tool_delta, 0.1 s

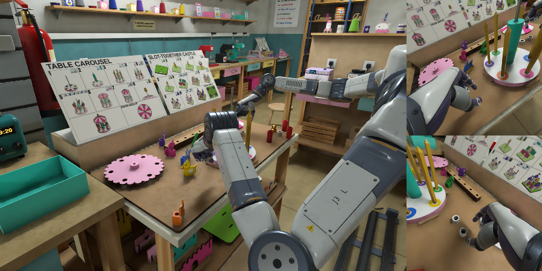R 197 395 1109, -6 92 -38, -99 0 16, 26, tips 15 18 124, 15 75 126, 7 43 74, -10 41 66, -22 39 60. L 39 384 690, 28 93 25, 66 0 -75, 11, tips 15 -28 125, 15 -65 126, 6 -43 74, -10 -40 66, -22 -39 59. Base. Camera 471, 0 39 92, 100 0 0

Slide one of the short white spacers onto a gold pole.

R501500514500500500501t500500500i500501500m500500499r500500500l500500500 L500500500500500500499t500500500i500500500m500500500r500500500l500500500 B500500500
